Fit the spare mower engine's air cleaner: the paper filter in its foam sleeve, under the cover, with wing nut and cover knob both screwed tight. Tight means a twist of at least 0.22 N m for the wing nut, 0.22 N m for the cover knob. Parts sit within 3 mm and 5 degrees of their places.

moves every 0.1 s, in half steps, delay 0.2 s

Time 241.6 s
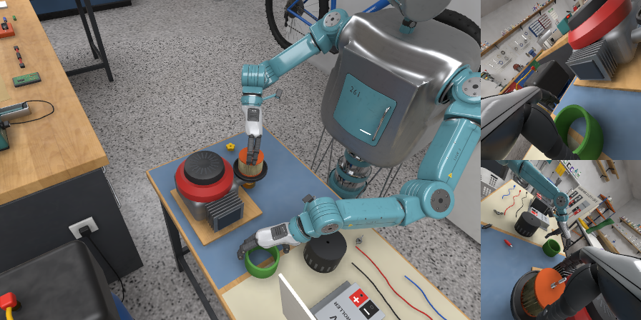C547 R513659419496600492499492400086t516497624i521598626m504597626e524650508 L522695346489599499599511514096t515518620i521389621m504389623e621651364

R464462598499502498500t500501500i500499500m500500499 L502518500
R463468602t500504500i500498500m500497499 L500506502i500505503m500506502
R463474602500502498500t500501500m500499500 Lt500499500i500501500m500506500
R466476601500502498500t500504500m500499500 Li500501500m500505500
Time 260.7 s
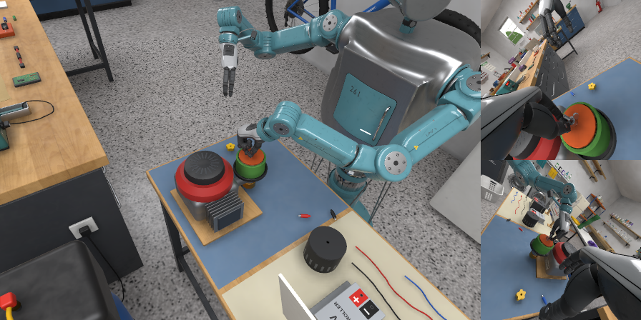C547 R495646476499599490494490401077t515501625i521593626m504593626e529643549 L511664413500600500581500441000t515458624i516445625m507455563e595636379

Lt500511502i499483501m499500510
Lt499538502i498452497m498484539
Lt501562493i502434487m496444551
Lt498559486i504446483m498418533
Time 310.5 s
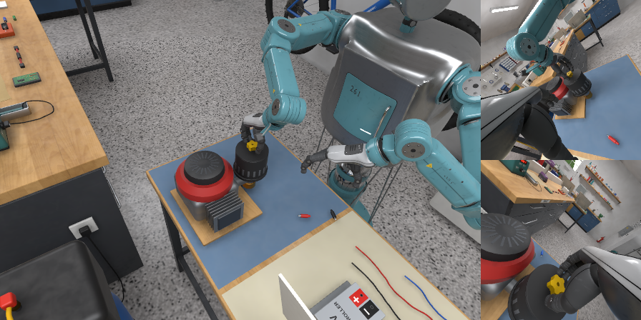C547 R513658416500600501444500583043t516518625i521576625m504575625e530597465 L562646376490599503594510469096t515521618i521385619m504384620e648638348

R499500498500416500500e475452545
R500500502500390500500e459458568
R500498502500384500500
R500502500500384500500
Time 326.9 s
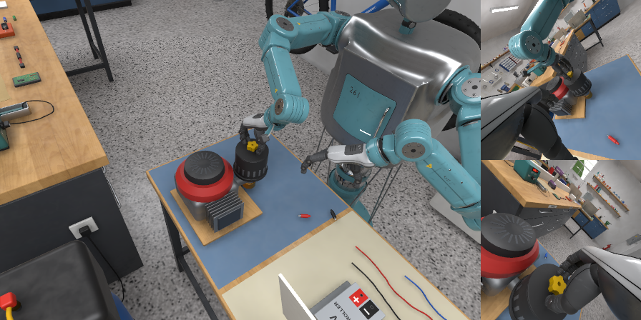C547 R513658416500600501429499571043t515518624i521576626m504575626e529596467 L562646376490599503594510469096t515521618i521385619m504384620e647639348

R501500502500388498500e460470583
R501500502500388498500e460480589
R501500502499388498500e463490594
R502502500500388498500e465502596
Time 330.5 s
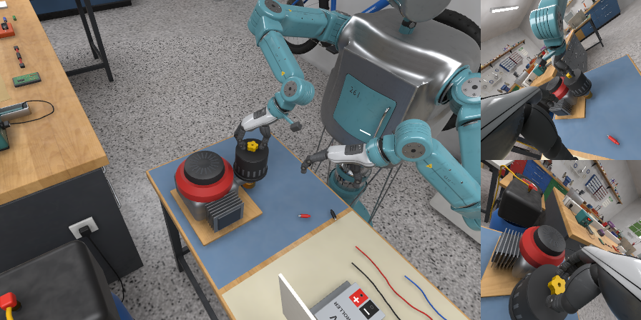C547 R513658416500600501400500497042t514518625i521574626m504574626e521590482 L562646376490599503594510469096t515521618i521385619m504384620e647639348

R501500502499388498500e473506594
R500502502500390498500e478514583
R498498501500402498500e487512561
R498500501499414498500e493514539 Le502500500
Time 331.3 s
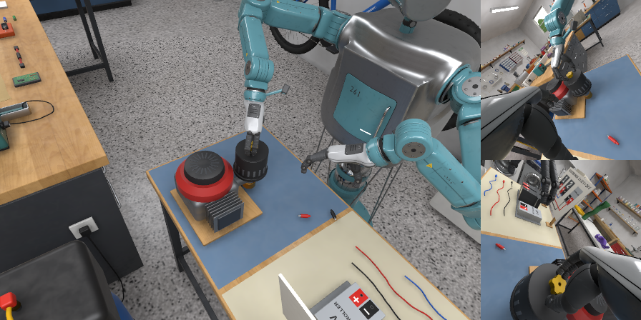C547 R514658416500600501495501400035t515522625i521572626m504572626e512594510 L562646376490599503594510469096t515521618i521385619m504384620e648638348

R500500500500486500500t500502499i500499499m500501499e501496494
R500502500500538500500t500508497i499497498m500501498e509450498
R500502500500566500500t500514495i499495497m500500497e511438496
R500500500500570500500t501513497e508462494
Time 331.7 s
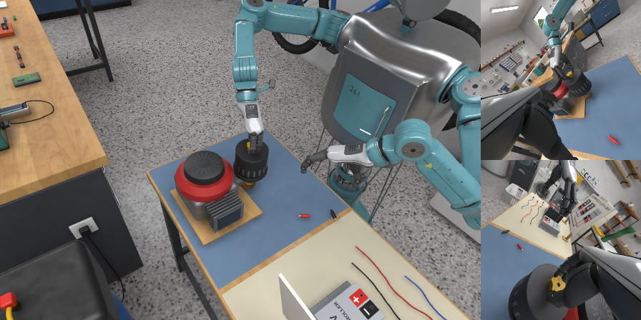C547 R514658416500600500513500401028t515524625i522568626m504567626e511597510 L562646376490599503594510469096t515521618i521385619m504384620e648638348

R500498498500572500500t502513497i499490498m500495499e505482487
R499498498500574500500e505488479
R499498498500586500500e510484459
R499498498500602502500
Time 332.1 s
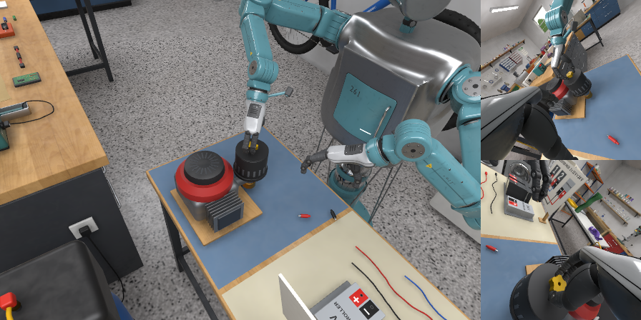C547 R514659416500600501464501407027t514526624i521568625m504567625e513589508 L562646376490599503594510469096t515521618i521385619m504384620e648638348

R499498498500612502500
R498498500498614501500e528496410
R498498500498614500500e537496406
R500498498500614500500
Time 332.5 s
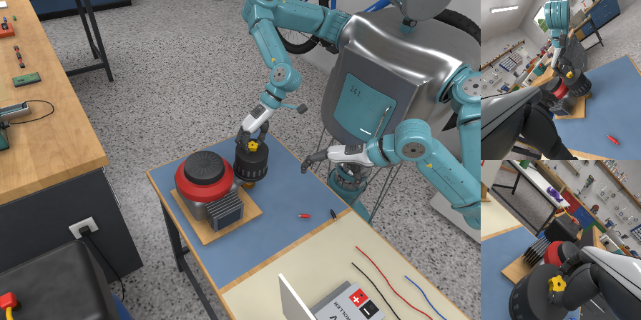C547 R514658416500600500407500463027t514526624i521567625m504566625e517587492 L562646376490599503594510469096t515521618i521385619m504384620e648638348

R500498500502612500500
R500498502502612500500t502512497i500493498m500498499
R500500502500614500500t501505499i500497499m500499499e542534426
R500500500500610500500t501500500i500501500m500501500e543540434
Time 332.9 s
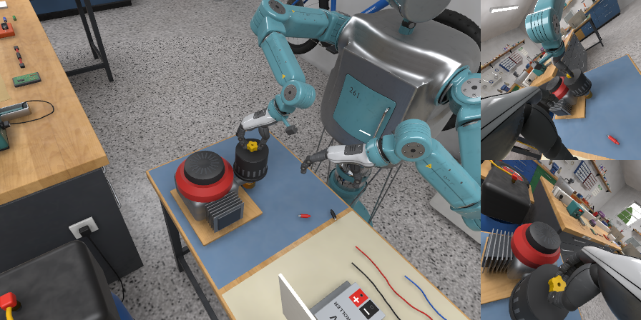C547 R513658416500600500409500541027t514525624i521567626m504566625e525590474 L562646376490599503594510469096t515521618i521385619m504384620e647639348

R500498500500576500500t500499500m500501500e529532458
R500500500500532500500t501498500i500502500m500502500e510520482
Rt501498500i500502500m500502500
Rt501496500i500505500m500505500
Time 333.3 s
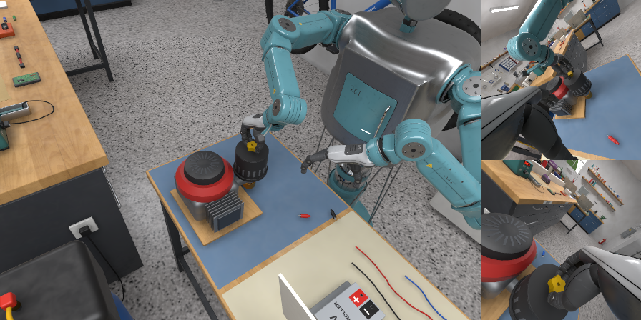C547 R513658416500600500444500583030t513524624i521569626m504568625e531597465 L562646376490599503594510469096t515521618i521385619m504384620e648638348

R502500500500500500500t501494500i500506500m500506500
Rt501496500
R500500500i500502500
R498500500500482500500
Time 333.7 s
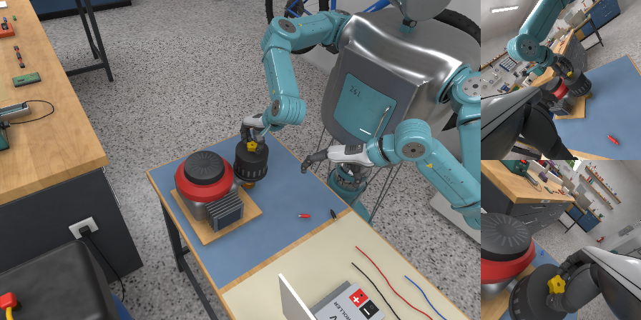C547 R513658416500600500444500583041t515519624i521575626m504574625e531597465 L562646376490599503594510469096t515521618i521385619m504384620e648638348

R498500500500442500500
R498500500500408500500
R500500500500392500500e461460567
R502500500500388500500e461462575
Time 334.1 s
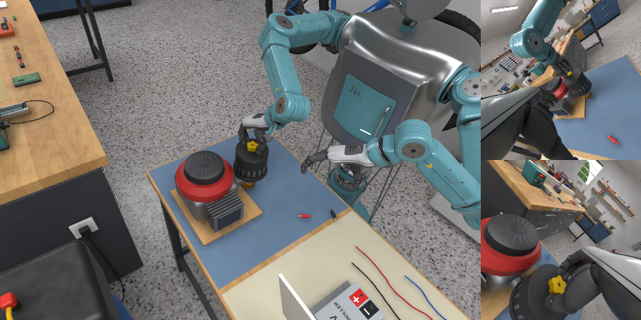C547 R513658416500600500418499558042t515518624i521575626m504575625e526594471 L562646376490599503594510469096t515521618i521385619m504384620e648638348

R502500500500388498500e460474583
R502502500500390498500e460488589
R500502500500390498500e463496594
R502498500498390500500e469500595
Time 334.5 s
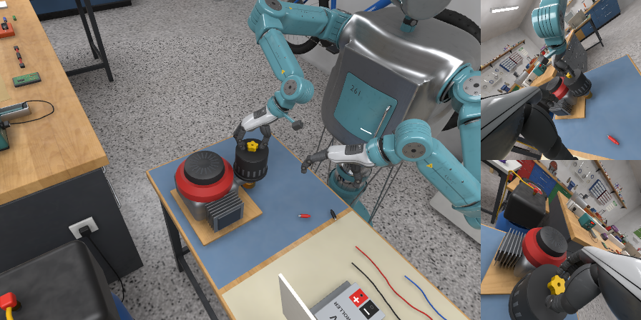C547 R513659416500600501402500481042t515518624i521575626m504575625e519588487 L562646376490599503594510469096t515521618i521385619m504384620e648638348

R501500502499390498500e474508590
R500500502500394498500t500505500i500495500m501496500e482512576 Le500498500
R498500501500408498500t500506500i500494500m501495500e489504553 Le500502500
R498502501499420498500i500494500e494502532 Le500504500
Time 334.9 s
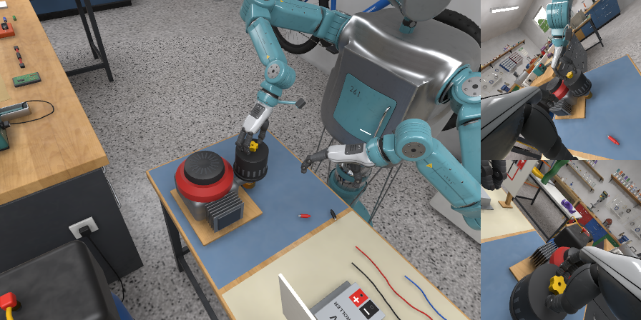C547 R514658416500600501444501417041t515519624i521574626m504574625e514589505 L562646376490599503594510469096t515521618i521385619m504384620e648638348

R496498499498438500500t500505500i500494500m500495500
R496498499498466500500t500504500i500494500m500495500
Rt500499500i500498500m500495500
R500500500500502500500t500503499i500496499m500499500
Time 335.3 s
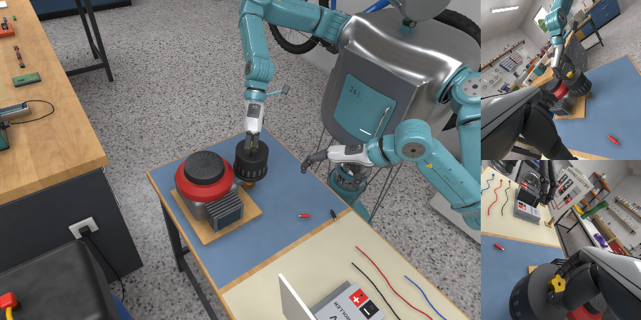C547 R514658416500600500485500401029t516524625i521568626m504568625e513590509 L562646376490599503594510469096t515521618i521385619m504384620e648639348

R500500500t500516496i499489497m500496499
R500500500500504500500t502529491i499481494m500493497
R500500500500514500500t502533488i499478492m500490496
R500500500500540500500e498504493
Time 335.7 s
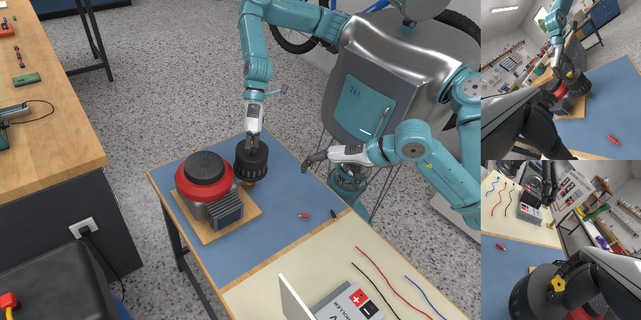C547 R514658416500600500483500401026t516526624i521566626m504567625e513590509 L562646376490599503594510469096t515521618i521385619m504384620e648639348

R498500500500566500500t503532488i498478492m500489496e500504484
R498500500500584500500e504498466
R498500500500596500500e512488443
R496500501500602500500e518488426
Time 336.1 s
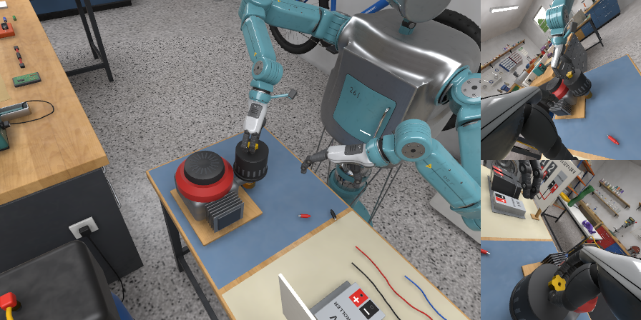C547 R514658416500600500446500416025t515527624i521566625m504567625e513590506 L562646376490599503594510469096t515521618i521385619m504384620e647639348

R498500501500606500500e524492417
R498500501500606502500e529498412
R495498503500606502500e533506413
R495498503502606500500e536512418
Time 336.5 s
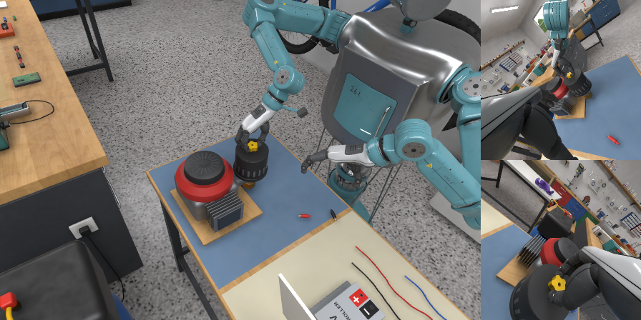C547 R514658416500600500406500466025t515527624i521566625m504567625e516588494 L562646376490599503594510469096t515521618i521385619m504384620e648638348

R497498505502606500500e537520424
R499498506502598500500e534526434
R501500506502584500500t510533487m501488495e531524448
R501498506500568500500
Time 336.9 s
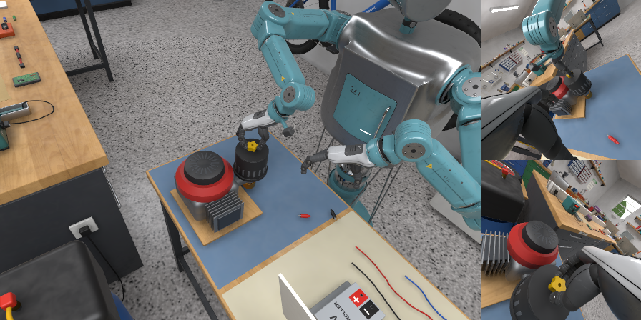C547 R513658415500600500408500538024t510527624i522564625m504567625e523591477 L562646376490599503594510469096t515521618i521385619m504384620e648639348

R502498507500556500500t514532488i498481493
R502498507500540500500e516506477
Rt516533488
hold
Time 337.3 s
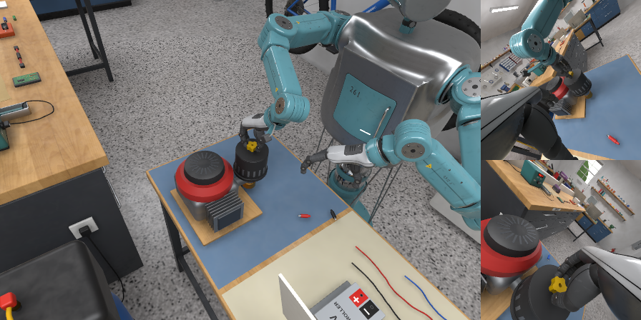C547 R513658416499600500436500577024t507527624i522563625m504567625e529596467 L562646376490599503594510469096t515521618i521385619m504384620e647639348

Rt518533487
hold
hold
R503498505500504498500t518533487
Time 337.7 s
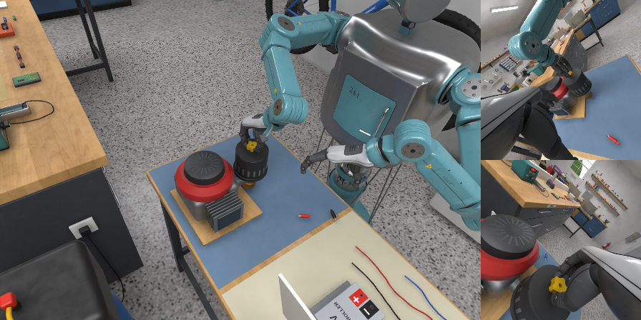C547 R513658416499600500437499577024t508527624i523563625m504567625e530595466 L562646376490599503594510469096t515521618i521385619m504384620e647639348

hold
hold
R503500505500486498500t513524492i498486495m500491496
R503500505500472498500t504507499i499496499m500497499
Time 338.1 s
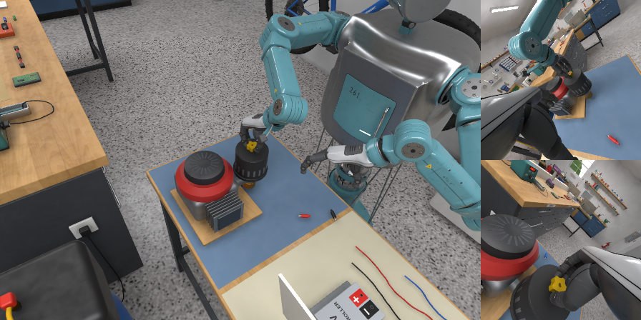C547 R513658416499600500437500578024t511526624i523564625m504567625e530595466 L562646376490599503594510469096t515521618i521385619m504384620e647639348

R503500505500470498500t499500500i500501500m500501500
R501496502500474500500t498499500i500501500m500502500
R500476502500484500500t498499499i500502500m500503500
R501458504500492498500t498501499i500499500m500501500
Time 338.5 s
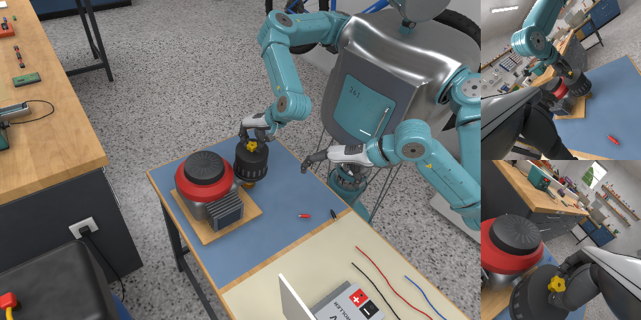C547 R513658416499600500424499565029t512524625i523566626m504568625e528593470 L562646376490599503594510469096t515521618i521385619m504384620e647639348

R501456521500484498500t499498499i500503499m500504500
R503470538500472500500t502492500i499509500m500509500e477460552
R504478550500466500500t503487500i499515500m500514500
R506480553500464500500t504487500i499515500m500513500
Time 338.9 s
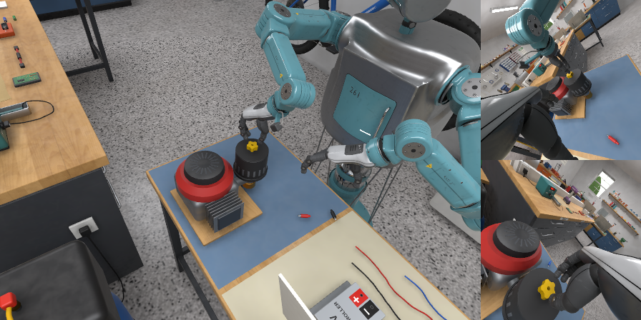C547 R513651420499600500416499555035t511521624i523569625m504573625e525587476 L562646376490599503594510469096t515521618i521385619m504384620e647639348

R506484553500464498500t503492500i499510500m500507500
R504484552500464498500m500502500
R504484552500464498500
R506482553502464500500
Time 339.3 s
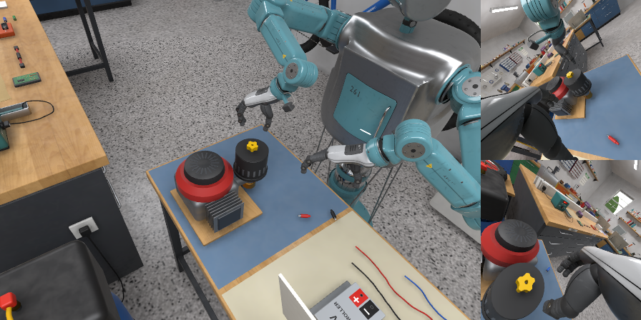C547 R514647430499600500406500534060t515510624i522584625m504585625e521582487 L562646376490599503594510469096t515521618i521385619m504384620e648638348

R506484553502464500500
R506486553500464500500
R506486553500466498500
R504484552500466498500e498494584
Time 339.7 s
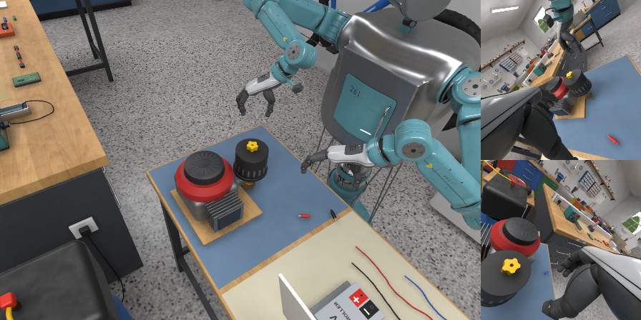C547 R516644442499600500400499505061t515509624i521584626m504584625e516579507 L562646376490599503594510469096t515521618i521385619m504384620e648638348

R502484544500474500500
R503488532500482500500
R503494515502490500500
hold
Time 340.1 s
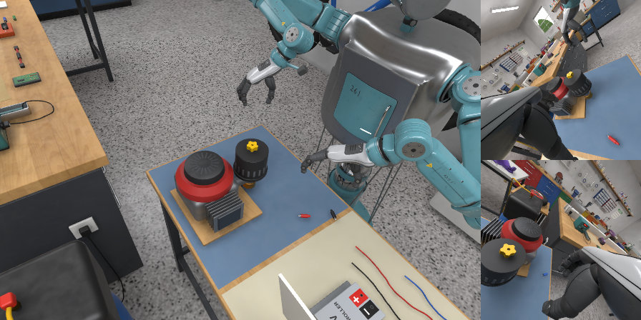C547 R517641451499600499401499486061t515509624i521584626m504584625e516579522 L562646376490599503594510469096t515521618i521385619m504384620e648638348

hold
R500500500
hold
hold
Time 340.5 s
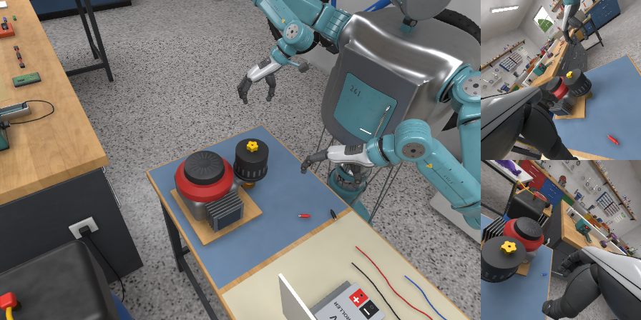C547 R517640451499600500401499484061t515509624i521584626m504584625e516579523 L562646376490599503594510469096t515521618i521385619m504384620e648638348

hold
hold
hold
hold
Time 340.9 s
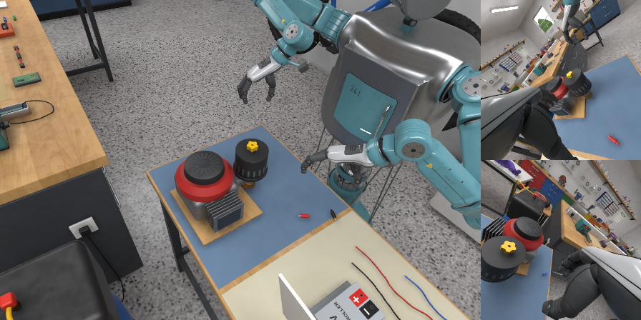C547 R517640452499600500401499484061t515509624i521584626m504584625e516579523 L562646376490599503594510469096t515521618i521385619m504384620e648638348

hold
hold
